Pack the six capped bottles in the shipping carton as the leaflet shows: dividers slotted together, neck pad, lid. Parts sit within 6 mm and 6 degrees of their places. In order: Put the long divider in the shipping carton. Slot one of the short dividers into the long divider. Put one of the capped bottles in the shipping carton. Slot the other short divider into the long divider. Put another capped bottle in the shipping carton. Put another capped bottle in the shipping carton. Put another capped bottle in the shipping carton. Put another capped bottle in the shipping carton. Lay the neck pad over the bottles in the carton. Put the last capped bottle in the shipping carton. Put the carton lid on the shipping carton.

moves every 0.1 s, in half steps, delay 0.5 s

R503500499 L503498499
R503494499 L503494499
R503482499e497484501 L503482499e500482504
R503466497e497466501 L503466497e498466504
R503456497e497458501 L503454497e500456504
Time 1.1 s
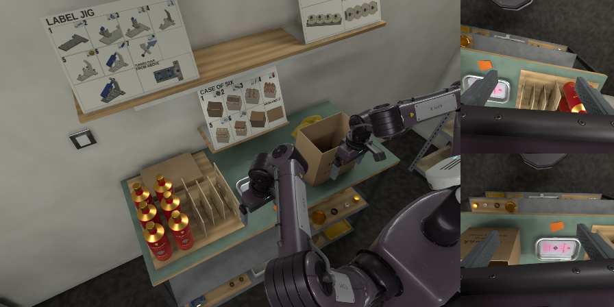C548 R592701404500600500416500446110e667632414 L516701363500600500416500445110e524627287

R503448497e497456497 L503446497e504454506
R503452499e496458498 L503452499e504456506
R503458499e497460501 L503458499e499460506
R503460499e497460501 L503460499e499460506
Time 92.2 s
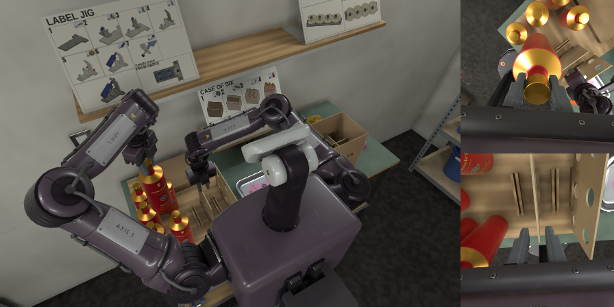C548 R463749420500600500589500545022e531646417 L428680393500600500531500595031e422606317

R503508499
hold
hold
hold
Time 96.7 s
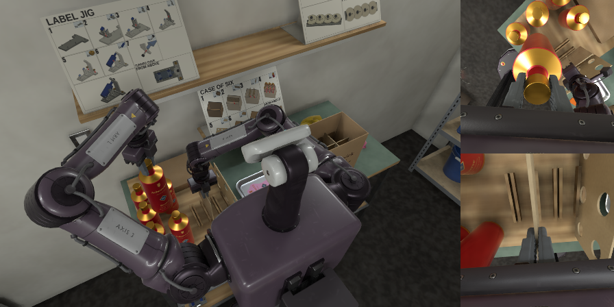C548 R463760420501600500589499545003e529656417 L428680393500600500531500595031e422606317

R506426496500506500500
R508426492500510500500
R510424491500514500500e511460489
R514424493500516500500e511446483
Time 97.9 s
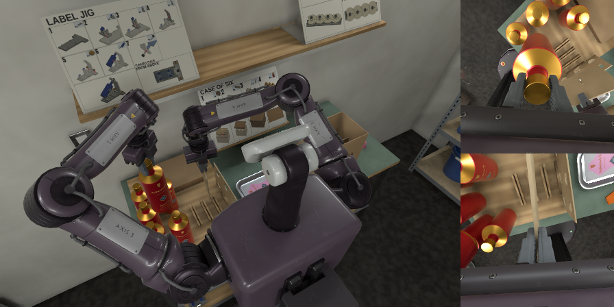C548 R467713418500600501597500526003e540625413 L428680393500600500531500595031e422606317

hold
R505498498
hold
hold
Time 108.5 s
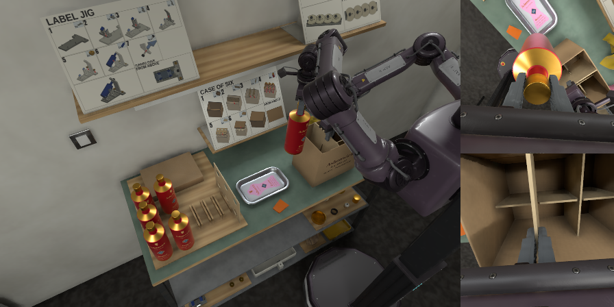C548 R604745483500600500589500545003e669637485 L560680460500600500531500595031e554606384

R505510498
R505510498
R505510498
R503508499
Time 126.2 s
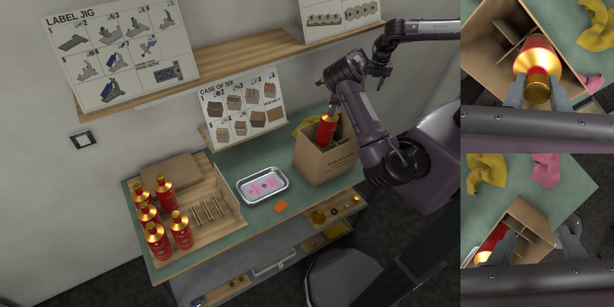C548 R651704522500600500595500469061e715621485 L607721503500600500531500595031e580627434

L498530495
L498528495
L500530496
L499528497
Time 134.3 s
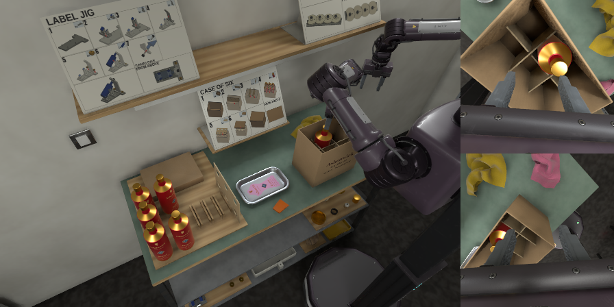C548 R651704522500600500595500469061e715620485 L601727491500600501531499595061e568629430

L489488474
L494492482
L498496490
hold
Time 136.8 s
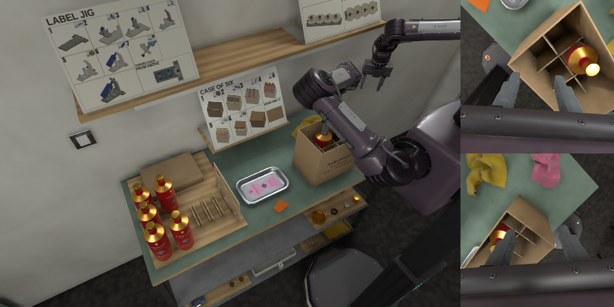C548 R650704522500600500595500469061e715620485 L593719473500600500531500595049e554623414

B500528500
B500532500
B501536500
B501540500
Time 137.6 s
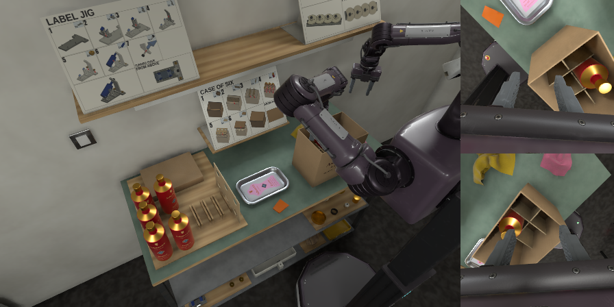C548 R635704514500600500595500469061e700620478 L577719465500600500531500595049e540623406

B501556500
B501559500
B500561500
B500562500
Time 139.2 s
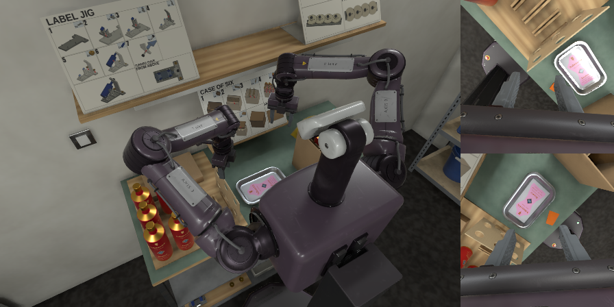C548 R541704466500600500595500469061e608620432 L483719418500600500531499595049e448623360

B500554500
B500552500
B501549500
B501545500
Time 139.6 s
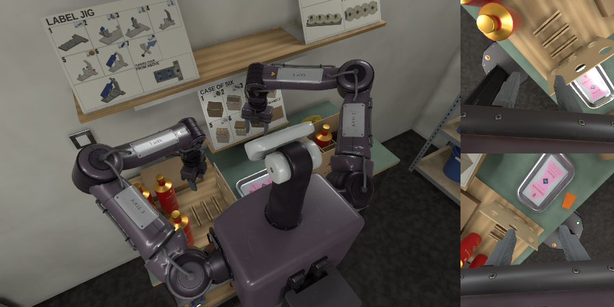C548 R516704454500600500595500469061e583620419 L458719405500600500531499595049e422623347

B500541501
B500538501
B500534500
B500530500
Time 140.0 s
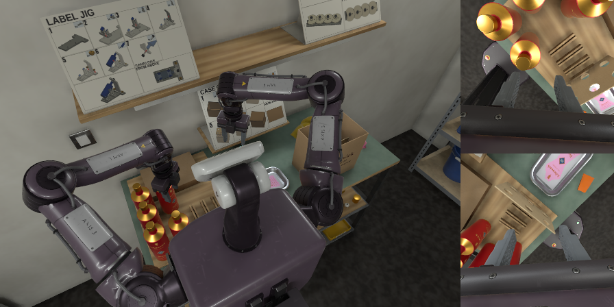C548 R494704443500600500595500469061e561620407 L436719394501600500531499595049e400623336

B500525500
B500521500
B500516500
B500511500
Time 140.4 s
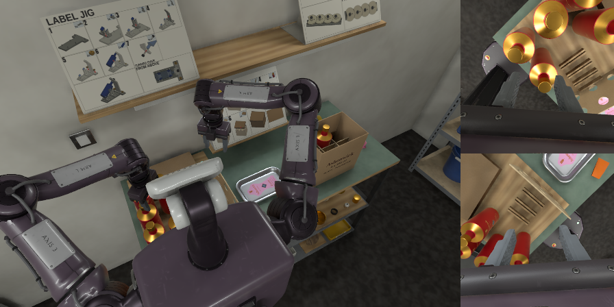C548 R477704435500600500595500469061e544620399 L420719386501600500531499595049e383623327

B500507500
hold
hold
hold
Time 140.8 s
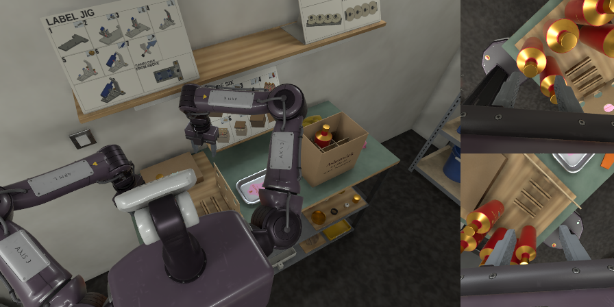C548 R468704429500600500595500469061e533620394 L410719381501600500531499595049e373623321

hold
hold
hold
hold
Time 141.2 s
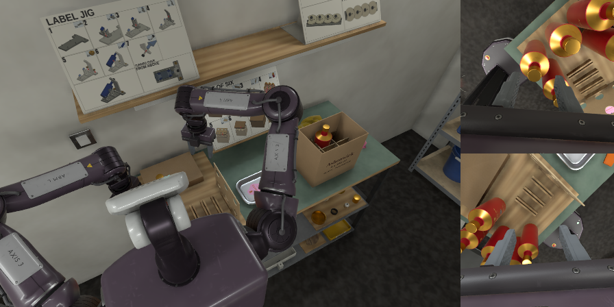C548 R466704428500600500595500469061e530620392 L408719380501600500531499595049e370623320

hold
R497502497
R491508496
R480514496
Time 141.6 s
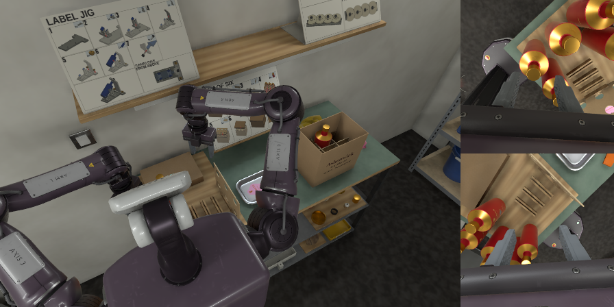C548 R466704429500600500595500469061e531620392 L409719380500600500531500595049e370623320

R472520495
R463528495
R456534496
R447540497
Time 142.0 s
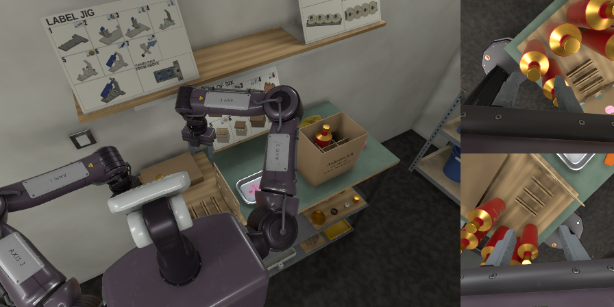C548 R466704429500600500595500469061e530621392 L408719380500600500531500595049e370623320

R443542495
R441544495
R442546497 L502498496500500500503
R442546497 L502500496
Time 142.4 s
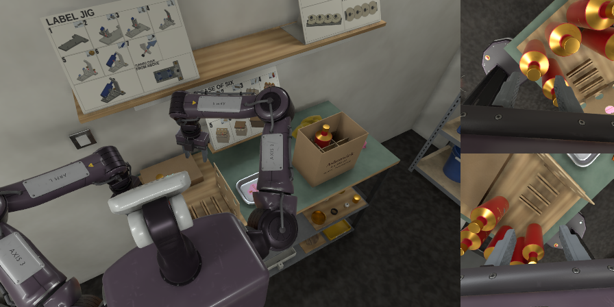C548 R459710428500600500595500469061e525623394 L408719380500600500531500595049e370623320

R445544496 L504502495500500500507
R447540497502502501500 L508508492
R451536499 L510512491500500500503
R454532502 L515514491
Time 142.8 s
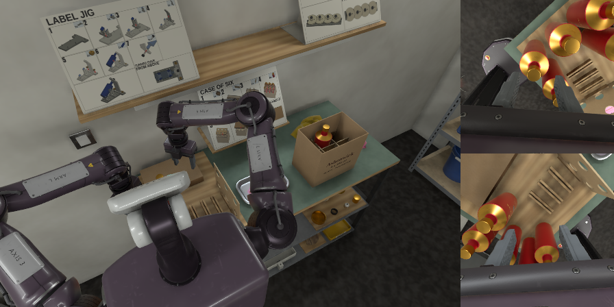C548 R444721428500600500595499469061e509630397 L408719380500600500531500595049e370623320

R458526506 L517518490
R462520508 L518522488
R465514507 L518522488
R469510506 L518524488
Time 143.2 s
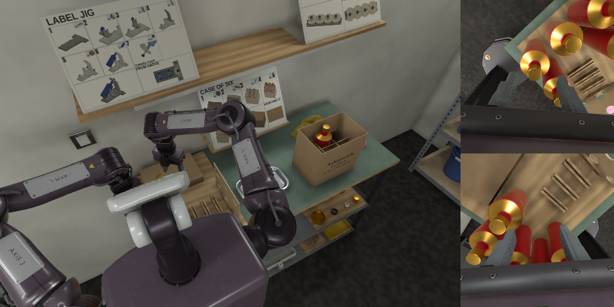C548 R433730428500600500595500469061e500635397 L409721379500600500531500595059e370623320

R475508507 L515526489500500500505
R481504505 L512526492
R485502505 L509528493
R490502502 L507528494
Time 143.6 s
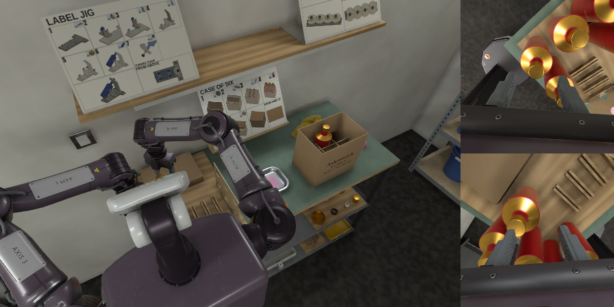C548 R423736429500600500595500469061e488641395 L413725377500600500531500595059e370625322

R494500499 L505524498500500500497
L504520500
L503516499
L503510499
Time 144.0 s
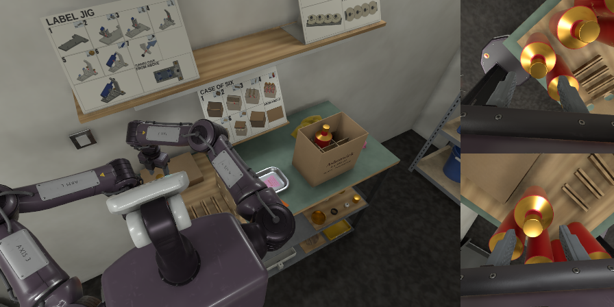C548 R417737431500600500595500469061e480645392 L415731376500600500531500595059e371628325

L503504499
hold
hold
hold
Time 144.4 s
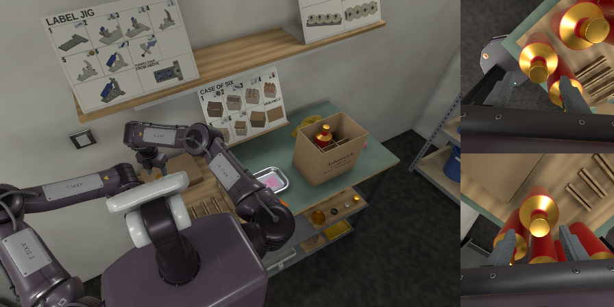C548 R415738432500600500595500469061e477647390 L416737376500600500531500595064e371632328

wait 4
R508500497
hold
hold
hold
R504502495 L501502498
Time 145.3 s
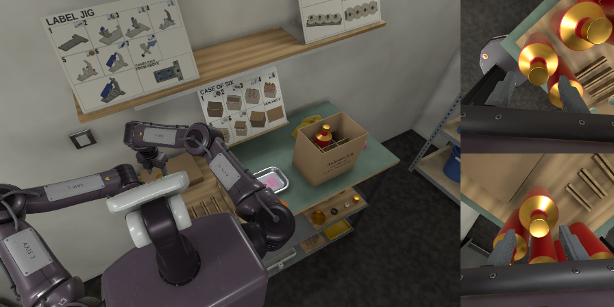C548 R416738432500600500595500469061e477647390 L416738376500600500531500595061e371633328

R504506495 L503506499
R503512497 L503512497e509504510
R503516497 L503518497
R504520495 L503522499502502501500
R504522495 L503522499
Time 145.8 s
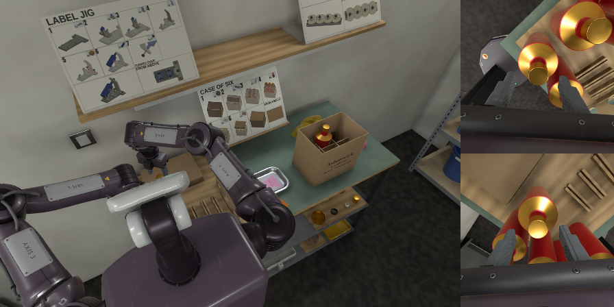C548 R416738432500600500595500469061e477647390 L416738376500600500531500595061e371633328

R504524495 L503522499
R504526495 L503524499
R504524495 L503522499
R504518495e490532493 L503518499
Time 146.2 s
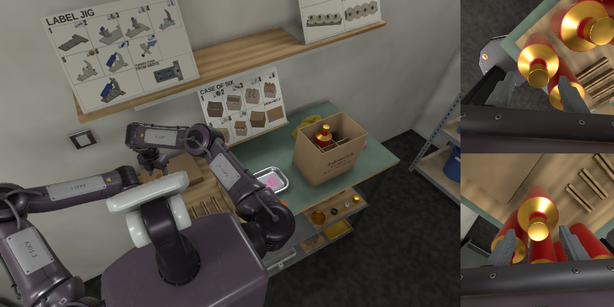C548 R416740432500600500595500469061e477648390 L416741376500600500531500595061e372633329

R503510497 L503512499
R506508496 L503506499
R505502498500500500500 L501502498
L502500496499500502500
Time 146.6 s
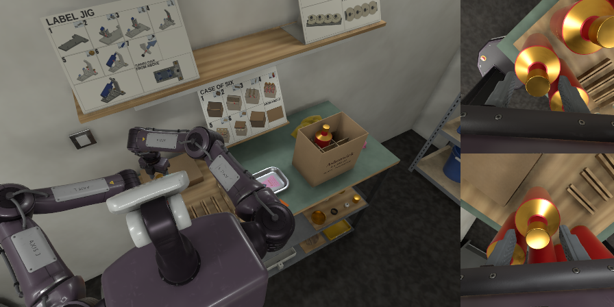C548 R416746432500600500595500469061e476652391 L416746376500600500532500595061e372637331

hold
R504498495
R504498495500500500460 L501498498500500500460
R504498495500500500460 L501498498500500500460
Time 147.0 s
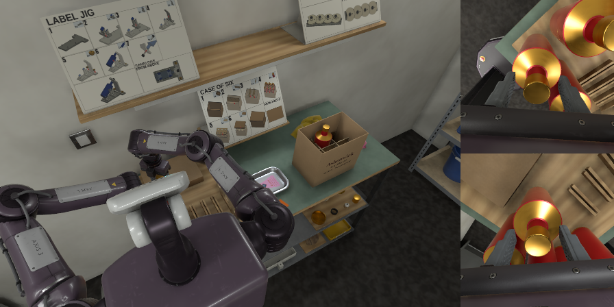C548 R416749432500600500595500469061e476655391 L417749376500600500532500595061e372639332

R504498495500500500460 L501500498500500500460
hold
L503498499500500500460
R503498497500500500460 L503498499500500500462
R503498497500500500468
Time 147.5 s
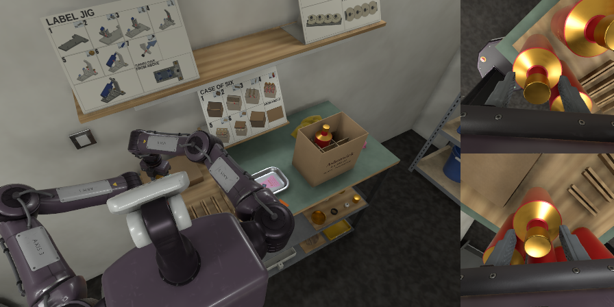C548 R416750432500600500595500469061e476655391 L417750376499600500532500595061e373639332

hold
hold
hold
hold
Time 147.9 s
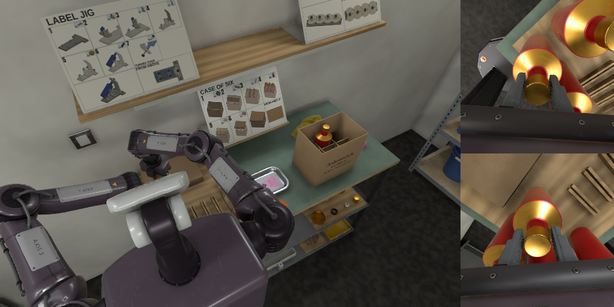C548 R416750431500600500595500469032e476655391 L416750376500600500532500595032e373639332

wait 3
L503498499
hold
hold
R505496498 L503496499
R505494498 L503492499
R506490496 L503488499
R507484494 L502484496
R512478492 L502478494
R516472487 L502474494
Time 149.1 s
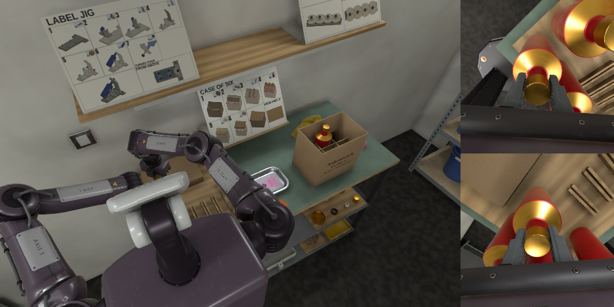C548 R416750432500600500595500469031e476656390 L417750376499600500532501595032e373639332

R521466481 L504464495
R526462480 L503458497e501476492
R530462476 L502454496502500501500
R533462473 L501452494
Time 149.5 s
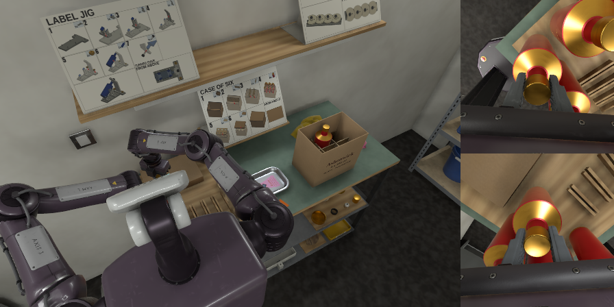C548 R416748432501600500595499469031e477654391 L416748376500600500532500595032e372638331

R534458471 L502444496
R531452474 L503436499
R526448479 L503434499e503468482
R520442483 L502436496
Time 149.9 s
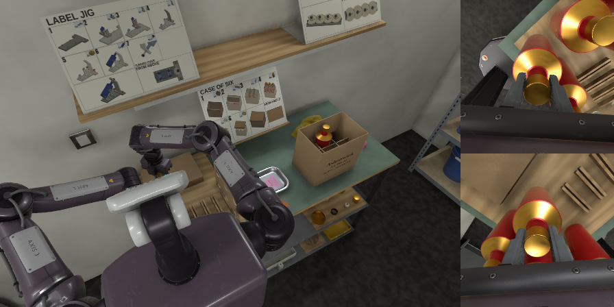C548 R421742429500600500595500469031e486647395 L416741376500600500532500595032e372633329

R517436485e516464494 L499436497
R515432489e513452486 L497434497
R515434491 L499434497
R513434490e506456481 L502434494
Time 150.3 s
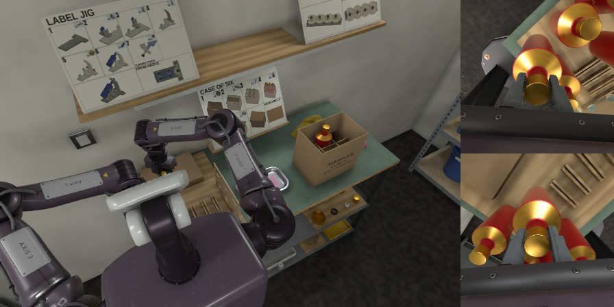C548 R427733424500600500595500469031e495640398 L416729376499600500532500595032e372626325

R513434490e506452476 L502436494
R513432490 L501436494e511472479
R514432488e507464479 L500434496e522460474
R514432488501500503500e507456473 L496434498e524458473
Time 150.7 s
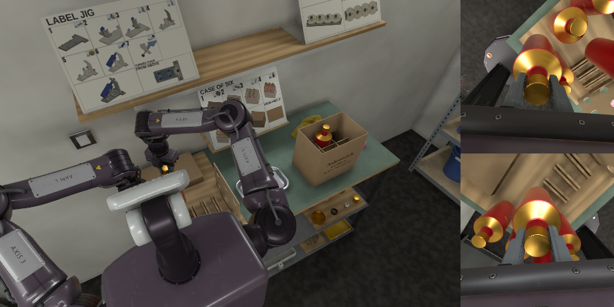C548 R430721422500600500595500469031e499633396 L416717376499600500532500595032e372621321

R515432489 L491438501
R515432489e501462472 L486442503e518470479
R513438490e496462468 L481450505e523468477
R512446492 L477456508503500499500
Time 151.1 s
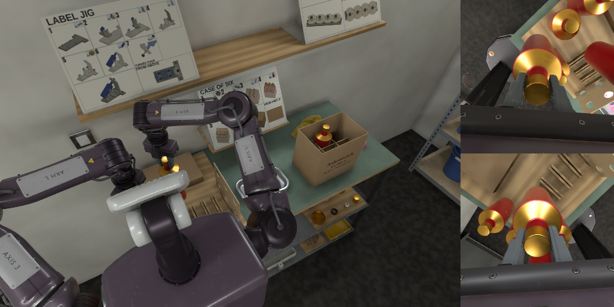C548 R433707420501600500595499469031e502623392 L416703375500600500532500595032e373615316

R509452493 L478462506
R507460494e492478479 L483470504
R506472496 L490480502
R506482496e491488485 L496486500
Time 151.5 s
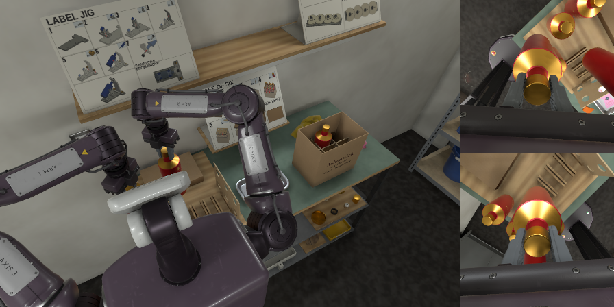C548 R436693418500600499595500469031e505613386 L414690376500600500532500595032e378607310

R504490495 L498490499
R504492495
hold
hold
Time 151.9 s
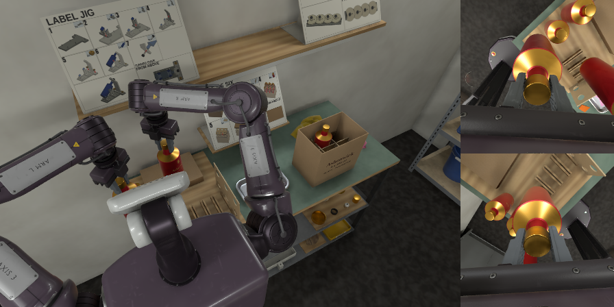C548 R438682418500600500595500469031e506606380 L408682378500600501532499595032e380603306

hold
hold
L502496494
R501496494 L503496493
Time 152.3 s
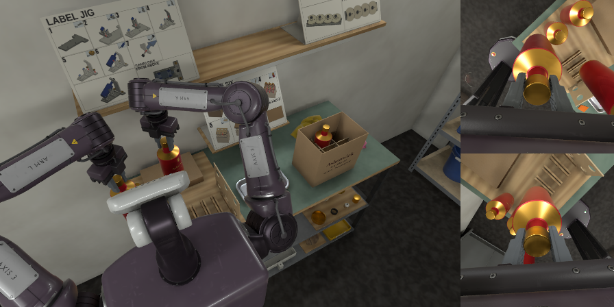C548 R438681418500600500595500469031e506605379 L408681378500600501532499595032e380603306

hold
hold
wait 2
B500497500
B500492500
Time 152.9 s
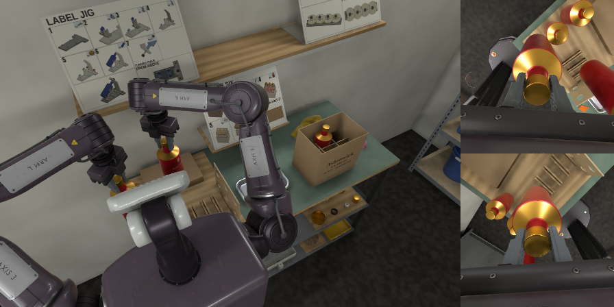C548 R438681417500600500595500469031e506605379 L408681378500600501532499595032e380603306

B500486500
B500482500
B500478500
B500474499
B500470499
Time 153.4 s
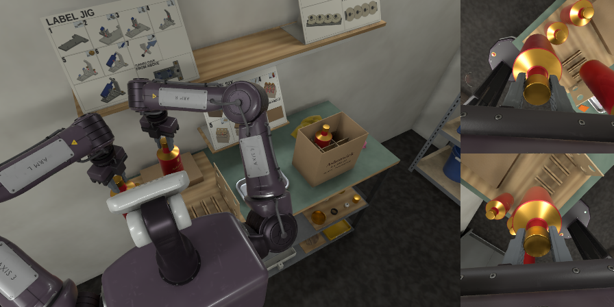C548 R438681417500600500595500469031e506605379 L408681378500600501532499595032e380603306

B500467500
B500463500
B500460499
B500456499
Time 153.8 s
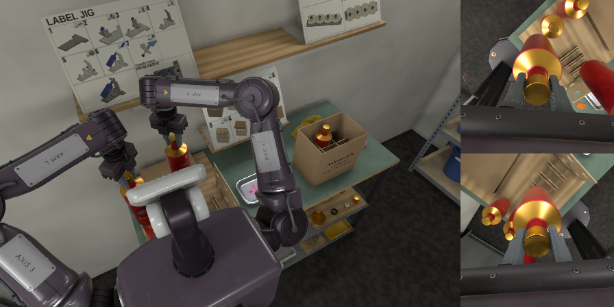C548 R446681422500600500595500469031e513605383 L416681382500600501532499595032e387603310

B499453499
B499450500
B500447500
B500444499
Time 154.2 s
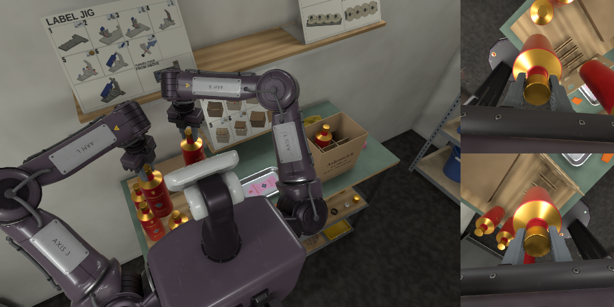C548 R460681429500600500595500469031e526605389 L430681389500600501532499595032e400603316

B500443499
B500441499
B500439499
B499438499
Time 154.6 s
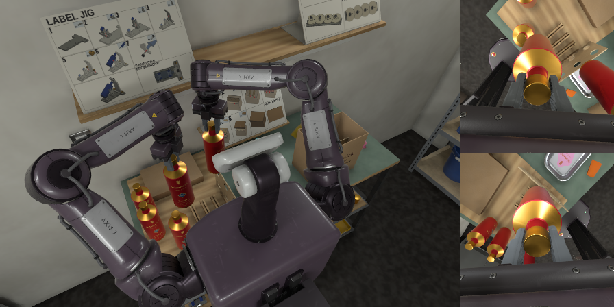C548 R480681439500600500595500468031e545605399 L449681399500600501532499595032e419603326

B499437499
B500436500
B500435500
B500435499
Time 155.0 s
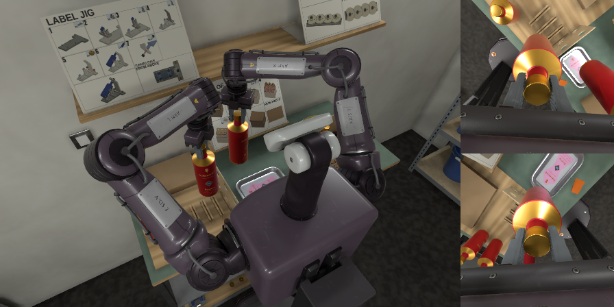C548 R503681451500600500595500468031e568605410 L473681412500600501532499595032e442603338

B500436499
B500436499
B500437499
B500438499
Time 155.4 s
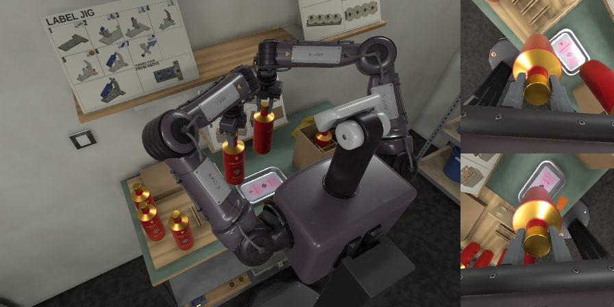C548 R529681463500600500595500468031e593605423 L499681424500600501532499595032e467603351

B499439499
B499441500
B500443500
R500494496 B500445499
